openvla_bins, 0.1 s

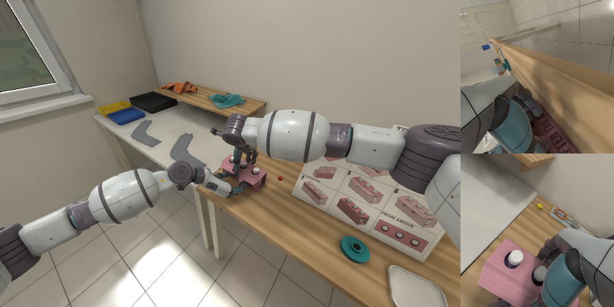R 58 60 744, -7 84 53, 60 -39 70, 82, tips 22 6 153, 29 109 155, 6 108 154. L 23 114 730, 59 -18 78, -70 -60 39, 42, tips 21 -27 153, 30 -89 155, 5 -89 155. Base. Head 9 38. Camera 582, 0 -79 -61

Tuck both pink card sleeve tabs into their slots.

128 128 128 128 128 128 170 128 128 128 128 128 128 128 128 128 128 128 128 128 128 128 90 128 128 128 128 128 128 128 128 128 128 128 128 128 128
